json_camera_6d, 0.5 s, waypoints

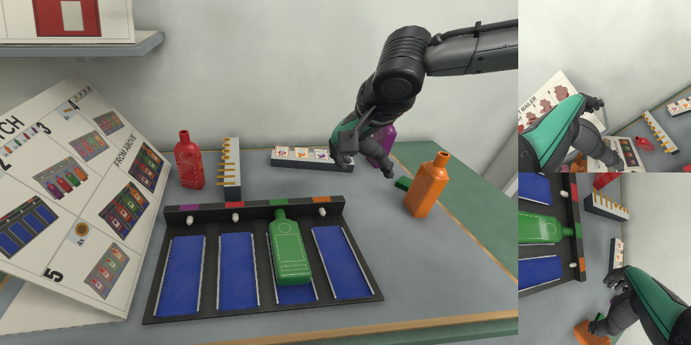R 199 -11 462, 55 63 56, -56 -22 80, 76, tips 15 1 124, 21 92 126, 4 92 125, -12 93 122, -27 91 108. L -128 -285 281, -4 65 76, 9 76 -65, 96, tips 15 12 123, 21 -106 124, 4 -106 125, -13 -107 122, -28 -104 102. Base. Head -6 29. Camera 424, 1 -80 -60
{"right": {"position": [0.199, -0.011, 0.462], "rotation": [-0.621, 0.749, -0.232, -0.561, -0.217, 0.799], "gripper": 0.076, "thumb": [0.015, 0.001, 0.124], "index": [0.021, 0.092, 0.126], "middle": [0.004, 0.092, 0.125], "ring": [-0.012, 0.093, 0.122], "little": [-0.027, 0.091, 0.108]}, "left": {"position": [-0.128, -0.285, 0.281], "rotation": [0.995, -0.046, 0.087, 0.091, 0.757, -0.646], "gripper": 0.096, "thumb": [0.015, 0.012, 0.123], "index": [0.021, -0.106, 0.124], "middle": [0.004, -0.106, 0.125], "ring": [-0.013, -0.107, 0.122], "little": [-0.028, -0.104, 0.102]}, "base": [0.000, 0.000, 0.000], "head": [-0.101, 0.501]}

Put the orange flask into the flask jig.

{"right": {"position": [0.252, -0.042, 0.480], "rotation": [-0.623, 0.758, 0.196, -0.239, -0.422, 0.874], "gripper": 0.076, "thumb": [0.016, 0.000, 0.124], "index": [0.021, 0.093, 0.125], "middle": [0.004, 0.093, 0.125], "ring": [-0.012, 0.092, 0.122], "little": [-0.027, 0.092, 0.108]}, "left": {"position": [-0.128, -0.285, 0.281], "rotation": [0.995, -0.046, 0.087, 0.091, 0.758, -0.646], "gripper": 0.096, "thumb": [0.015, 0.012, 0.123], "index": [0.021, -0.106, 0.124], "middle": [0.004, -0.106, 0.125], "ring": [-0.013, -0.107, 0.122], "little": [-0.028, -0.104, 0.102]}, "base": [0.000, 0.000, 0.001], "head": [-0.101, 0.501]}
